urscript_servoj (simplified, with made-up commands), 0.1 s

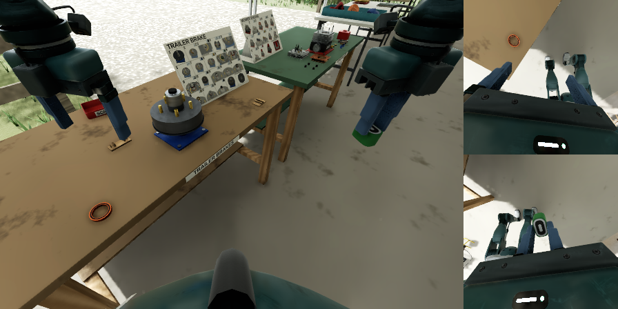R joints 115 55 -92 110 111 -103 41, 401 -241 1128, -1 0 -100, 26 -97 0, 26. L joints 117 55 -94 110 111 -102 42, 400 239 1127, 0 0 -100, -26 -97 0, 110. Torso joints 406. Base. Head 0 44. Camera 112 0 1337, 72 0 -70, 0 -100 0
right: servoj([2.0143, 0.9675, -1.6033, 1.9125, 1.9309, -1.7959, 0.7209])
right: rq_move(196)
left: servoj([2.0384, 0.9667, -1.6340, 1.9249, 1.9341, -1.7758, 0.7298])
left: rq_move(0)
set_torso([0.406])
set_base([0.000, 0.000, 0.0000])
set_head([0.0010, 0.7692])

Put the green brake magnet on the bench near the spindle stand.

right: servoj([2.0146, 0.9659, -1.6030, 1.9113, 1.9307, -1.7960, 0.7214])
right: rq_move(221)
left: servoj([2.0373, 0.9663, -1.6348, 1.9226, 1.9337, -1.7762, 0.7276])
set_base([0.046, -0.033, 0.1092])
